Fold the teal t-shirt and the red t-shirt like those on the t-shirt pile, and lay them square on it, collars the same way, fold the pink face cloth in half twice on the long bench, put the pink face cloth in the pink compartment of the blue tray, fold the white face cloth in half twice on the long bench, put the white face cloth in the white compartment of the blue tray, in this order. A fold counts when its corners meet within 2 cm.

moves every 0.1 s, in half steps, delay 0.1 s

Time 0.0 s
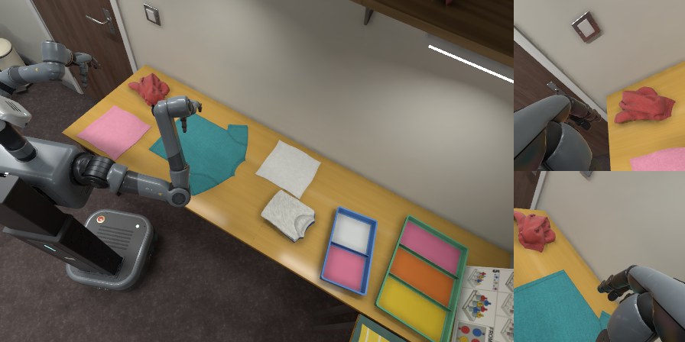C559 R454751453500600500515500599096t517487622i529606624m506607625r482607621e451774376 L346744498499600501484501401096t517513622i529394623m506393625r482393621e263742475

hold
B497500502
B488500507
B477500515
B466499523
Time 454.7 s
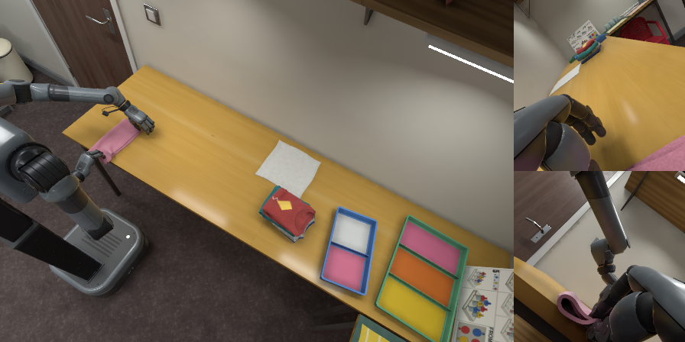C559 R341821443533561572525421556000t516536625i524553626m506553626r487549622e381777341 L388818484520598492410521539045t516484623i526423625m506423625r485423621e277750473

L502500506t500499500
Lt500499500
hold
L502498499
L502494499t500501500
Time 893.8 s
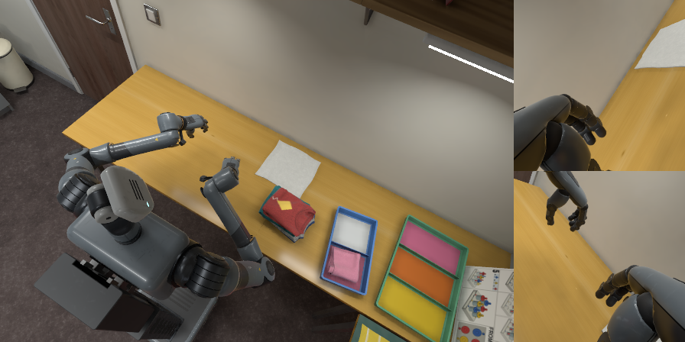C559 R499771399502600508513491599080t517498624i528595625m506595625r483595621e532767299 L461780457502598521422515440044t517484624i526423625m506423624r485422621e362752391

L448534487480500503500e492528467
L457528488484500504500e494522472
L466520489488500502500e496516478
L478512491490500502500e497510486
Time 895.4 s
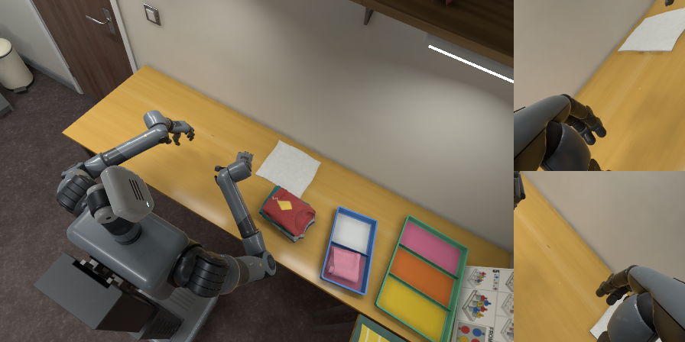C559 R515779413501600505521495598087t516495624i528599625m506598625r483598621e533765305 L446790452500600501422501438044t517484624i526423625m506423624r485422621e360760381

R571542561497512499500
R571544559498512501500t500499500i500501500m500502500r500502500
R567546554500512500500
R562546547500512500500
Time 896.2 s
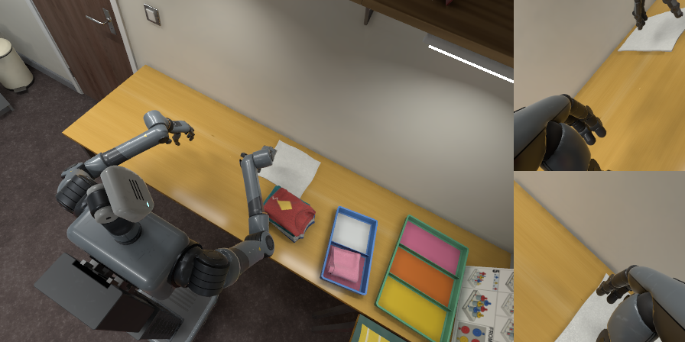C559 R543798435501600502538498592091t516493624i528600625m506601625r483601621e531758321 L446790452500600501422500438044t517484624i526423625m506423624r485422621e359760381

R546540521501510497500
R543542518501512497500
R537542519502510499500
R530542517500508500500
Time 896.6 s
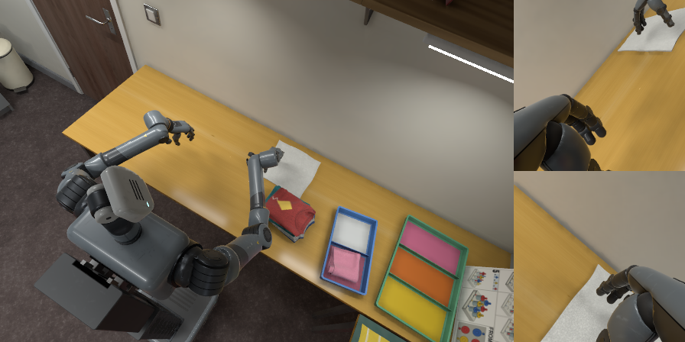C559 R552807439501600502545498589091t516493624i528600625m506601625r483601621e529756327 L446790452500600501422500438044t517484624i526423625m506423624r485422621e360760381

R519536512
R513532506502504499500
R507528502
R504522499
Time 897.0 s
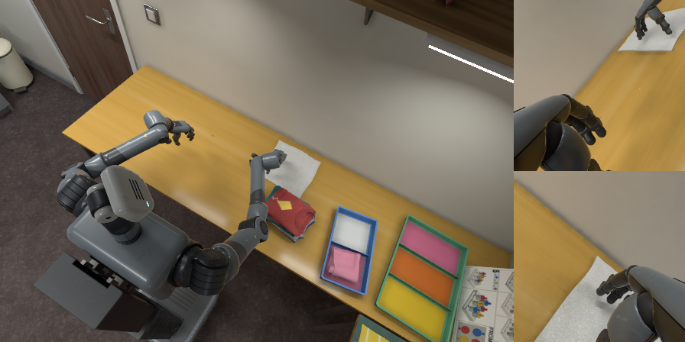C559 R556815442501600502549498587091t516493624i528600625m506601625r483601621e525753332 L446790452500600501422500438044t517484624i526423625m506423624r485422621e360760381

R502520499
R500520500
R500518500
R500516500
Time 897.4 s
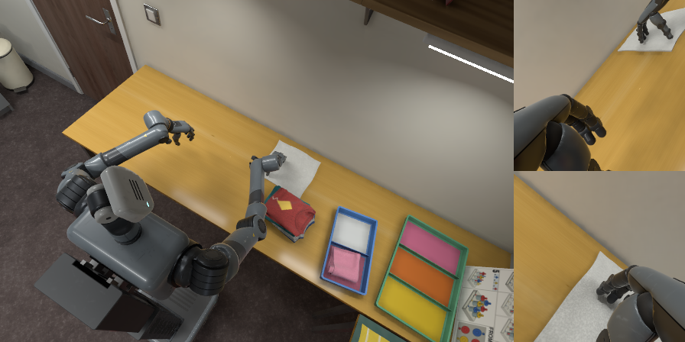C559 R557819442501600502549498587091t516493624i528600625m506601625r483601621e524753334 L446790452500600501422500438044t517484624i526423625m506423624r485422621e360760381

R498510501
R498508501t501500500
Rt501500500
hold
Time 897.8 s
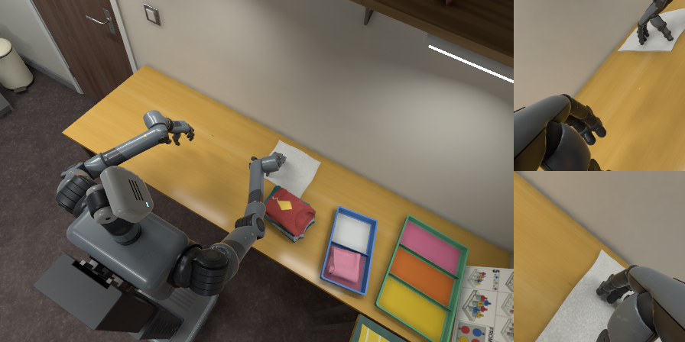C559 R557820442501600502549497587092t516492623i528600625m506601625r483601621e522753335 L446789452500600501422501438044t517484624i526423625m506423624r485422621e360760381

hold
R496506501
R494506502t502500501i500501500
R488506507m500500499
R484504510
R483504513i500499500r500499500
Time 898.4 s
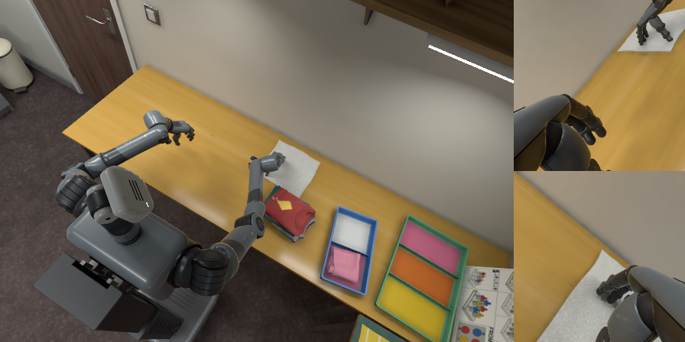C559 R555820443501600502549498587093t516492623i529601625m506600625r483601621e522753336 L446789452500600501422501438044t517484624i526423625m506423624r485422621e360760381

R481504513t501506502i500496501m500499501r500494500
R478502515t501511503i500494501m500497501
R476502515
R476504515
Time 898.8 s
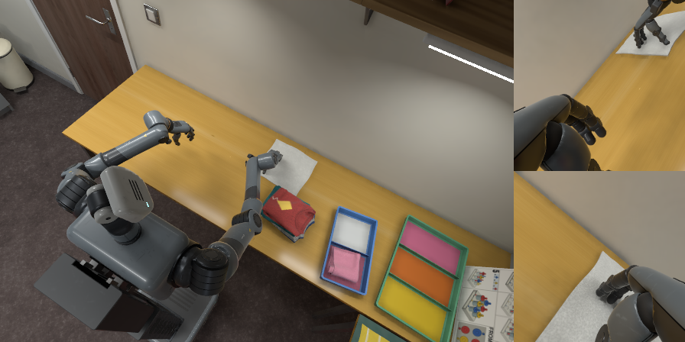C559 R552820445501600502548498587087t516495624i528598626m506599625r483596621e519751338 L446790452500600501422501438044t517484624i526423625m506423624r485422621e360760381

R476504515t501503501
R477506513t501500500r500499500
R475504513t501498500i500501500
R475504513t502498500i500502500
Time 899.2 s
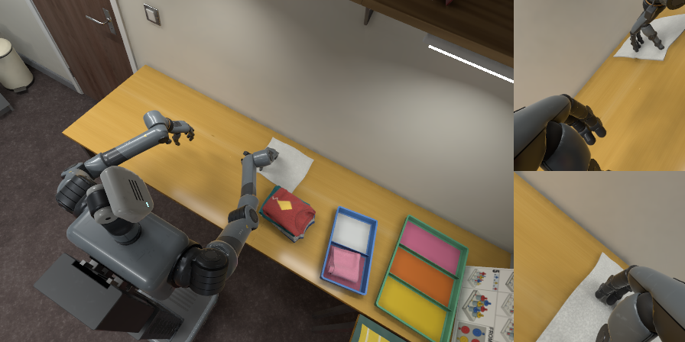C559 R547820449501600502548498587081t515499625i528595626m506598625r483595621e516750342 L446790452500600501422501438044t517484624i526423625m506423624r485422621e360760381

R473506514t502498499i500502499
R473504512m500501500
R469506514t501499500
R471506513t501500500m500500499r500498500
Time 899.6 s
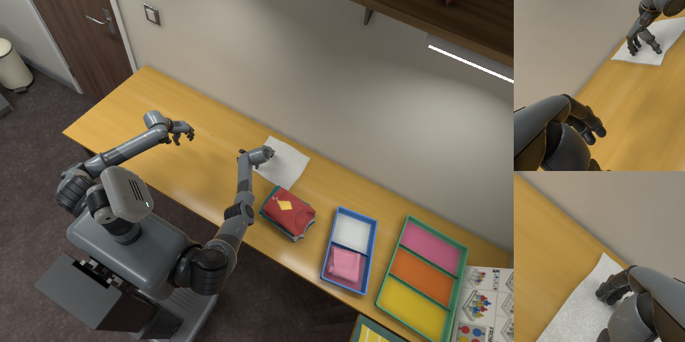C559 R541820451501600502548498587085t516496624i528597625m506598625r483594621e512748344 L446790452500600501422501438044t517484624i526423625m506423624r485422621e360760381

R470506511m500499500
R470506511t502501500
R468504512
R470504511
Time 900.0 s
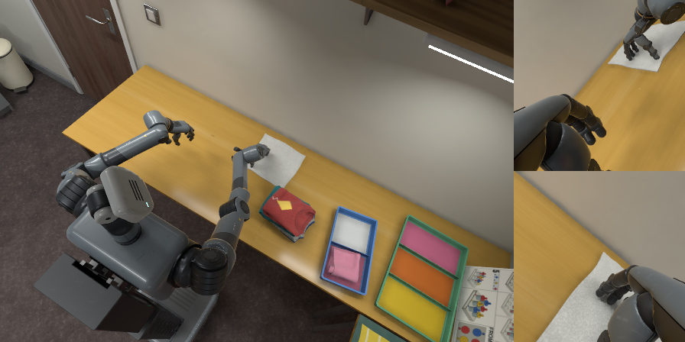C559 R535820454501600502548498587087t515494624i528597625m506598625r483592621e507746347 L446789452500600501422501438044t517484624i526423625m506423624r485422621e360760381

R470506511e478486515
R470506511e483490511
R470504507e489498504
R470506505e497506497
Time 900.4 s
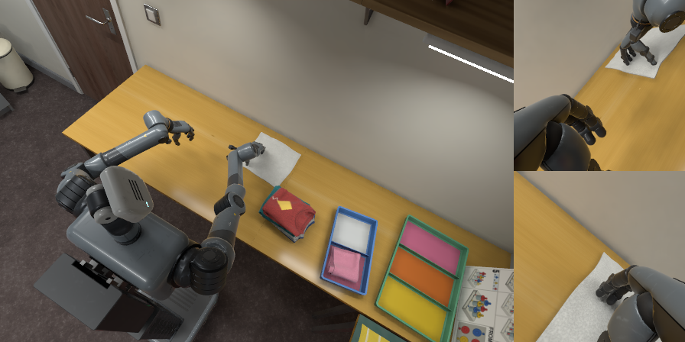C559 R529820456502600502548498587087t516494623i528597625m506598625r483592621e503744350 L446790452500600501422501438044t517484624i526423625m506423624r485422621e360760381

R467506504e504508494
R468506501e507508495
R467506502500500500500e505506496
R466506500e511508494
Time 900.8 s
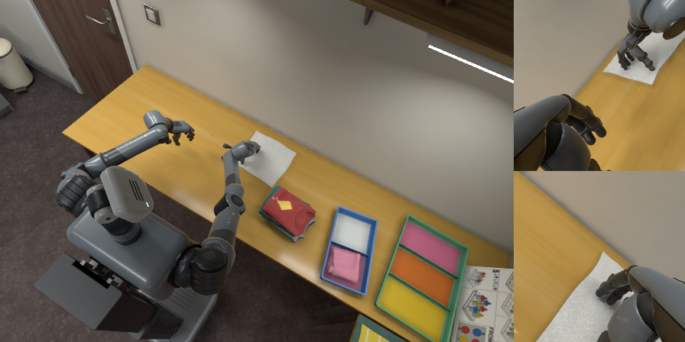C559 R523820457502600502549498587087t516494623i528597625m506598625r483592621e503744350 L446789452500600501422501438044t517484624i526423625m506423624r485422621e360760381

R467504497e514510491
R470504494
R472504493
R474504493
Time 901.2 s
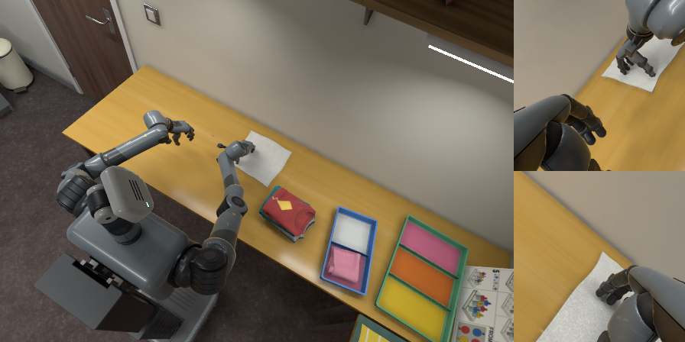C559 R516820457502600502548498588086t516495624i528597625m506598625r483592621e505746348 L446789452500600501422501438044t517484624i526423625m506423624r485422621e360760381

R476506492
R473506491
R472506489
R472506487
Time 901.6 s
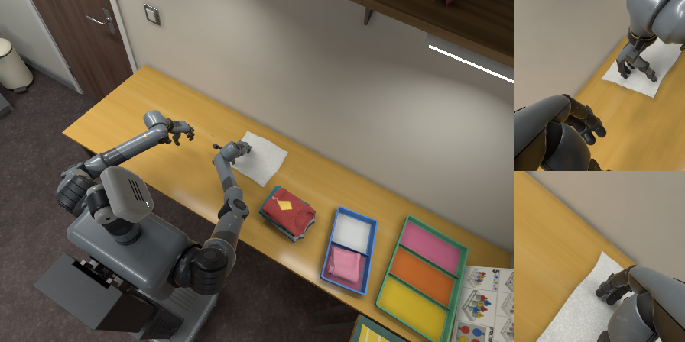C559 R511820455502600502548498588086t516495624i528597625m506598625r483592621e507748346 L446789452500600501422501438044t517484624i526423625m506423624r485422621e360760381

R473506484
R475506484
R477506485
R481504488
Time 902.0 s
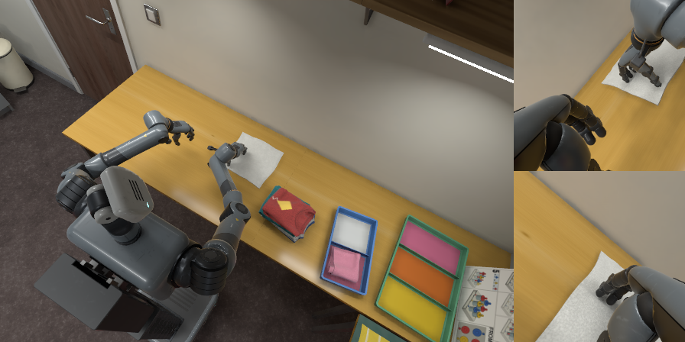C559 R506820453502600502548497588086t516495624i528597625m506598625r483592621e509751344 L446790452500600501422501438044t517484624i526423625m506423624r485422621e360760381

R483504489
R486504492
R492504495
hold
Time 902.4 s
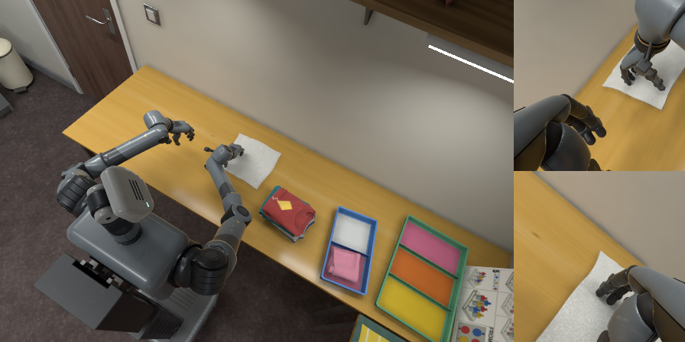C559 R502820451502600502548498587086t516496624i528597625m506598625r483592621e509752342 L446790452500600501422500438044t517484624i526423625m506423624r485422621e360760381

hold
hold
R499500498 L504502501
R497494499 L509504501
R499488498 L511504502
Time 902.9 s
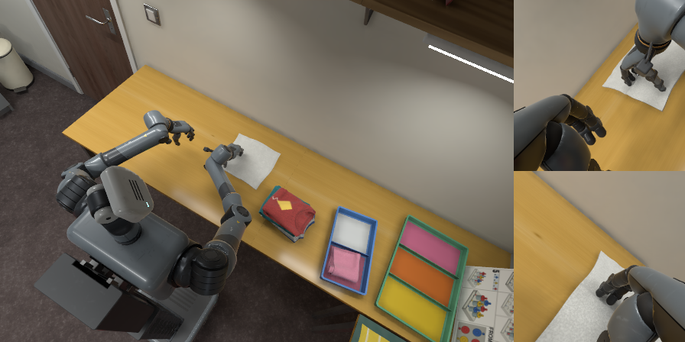C559 R502820451502600502548498588086t516495624i528597625m506598625r483592621e509753342 L446790452500600501422500438044t517484624i526423625m506423624r485422621e360760381

R501482497 L513506502
R501480497t500497500i500503500m500503500r499508500 L517508500
R501482497t500499500i500501500m500502500r499507500 L519508499
R506484493498500501500 L525510497498498501500
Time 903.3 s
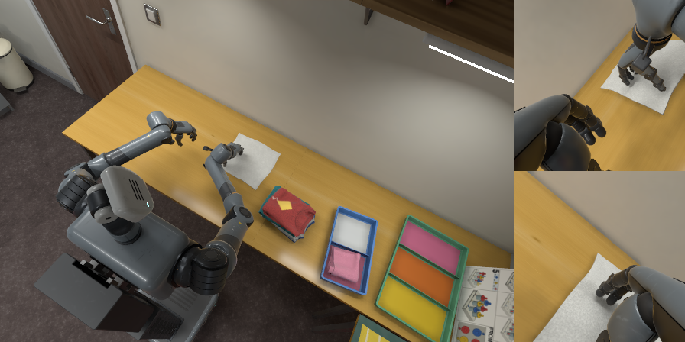C559 R501817450502600502548498587087t517494624i528598625m506598625r483594622e511753341 L449791453500600501422500438044t517484624i526423625m506423624r485422621e362760382

R513486484496498501500t500503500i500498500m500498500r500498499 L530514493t500499500m500499500r500501500
R528488471495498504500t500504500i500496500m500496500r500496500 L537518491497494503500m500501500
R540490458493498505500t500507500i499493500m500493500r501494500e552506466 L546522487494490507500i500501500m500502500r500502500
R548490446489496506500t500510500i499491500m500490500r500495500e560504459 L554526484492488507500t500495499i500503499m500501500
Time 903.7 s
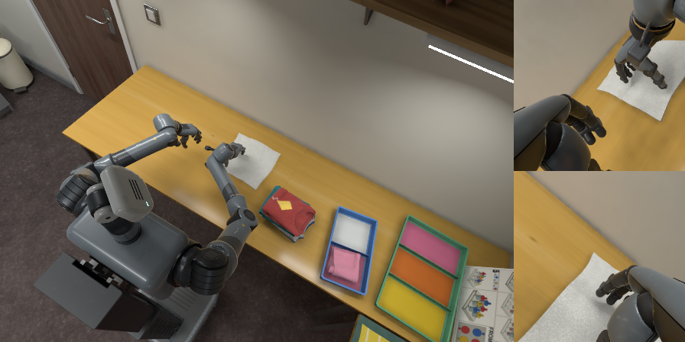C559 R504814447500600500548500588084t517496624i528597625m506598625r483597621e516753338 L455794452499600499423498436044t517483624i526423625m506423624r485423621e367762384

R551490441488496509500t500507501i500497501m500498500r500495500e557504453 L560528482492488507500t500498500i500502500m500501501
R554490438488496509500t500499500i500500499m500499500r500499500e555504446 L560530482492486507500t500496500i500502500m500501500r500501500
R556490433489496506500t500502499i500496499m500496499r500494500e555500446 L560530482494486507500t500492499i500504500m500503500r500501500
R553492436489496506500t500507499i499491499m500489499r501490500 L558532483493486505500t500501500i500501500m500501500
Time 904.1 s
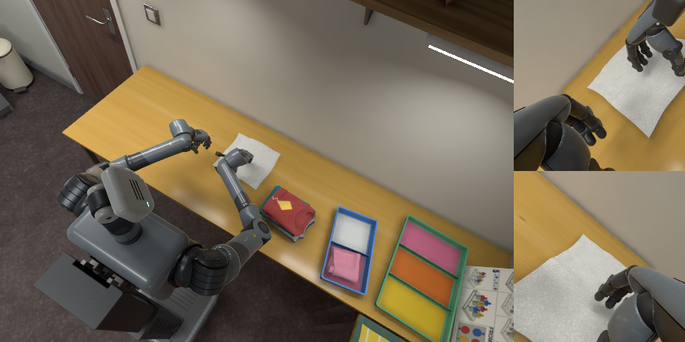C559 R515811434496600493545508589070t517504624i528591625m506592625r483591621e529755328 L467800448493599492430490429039t517480623i526426625m506424625r485424621e379764386

R550494443489496506500t500509499i499488500m500488500r501488500 L553532483493486505500t500503500i500499500m500501500r500501500
R541498455491496505500t500511500i499488500m500488500r501488500 L545532483495488504500
R534500464t500510500i500495500m500495500r500495500 L538530486496490501500
R525504474t500503500i500496500m500496500r500496500 L528528490498492501500
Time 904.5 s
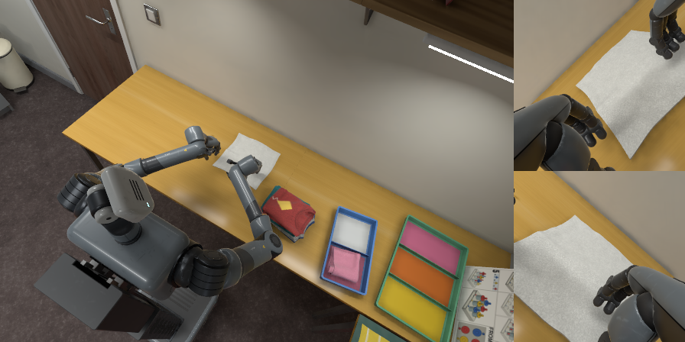C559 R526810422492599486542516589049t517513623i526578625m506578624r485578621e538754318 L479807444490599487438483423037t517480623i526426624m506426624r485426621e391766386

R517512481498500501500t500502500 L520528491500494500500
R515520484t500504500i500497500 L518532491502494499500
R516526486t501515498i499492499m500496499 L519534493502494499500
R512530487t500501500i500499500m500499500 L519532493500494500500
